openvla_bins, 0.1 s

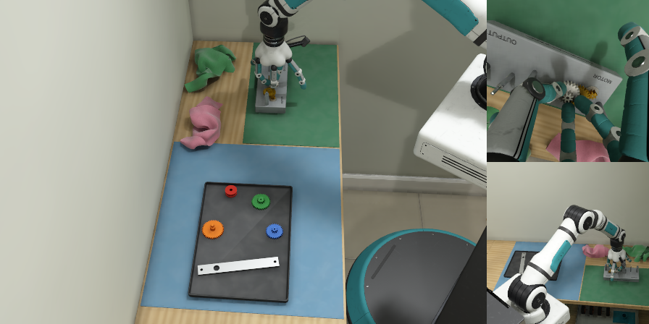R 89 -248 1789, 3 63 78, -59 64 -50, 17, tips 0 -17 147, 89 -29 145, 10 13 147, -9 13 147, -94 -31 144. Camera 1307, -3 -63 -78

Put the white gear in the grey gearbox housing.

127 128 129 128 128 128 3 128 128 128 128 128 128 128 128 128 128 128 128 128 128 128
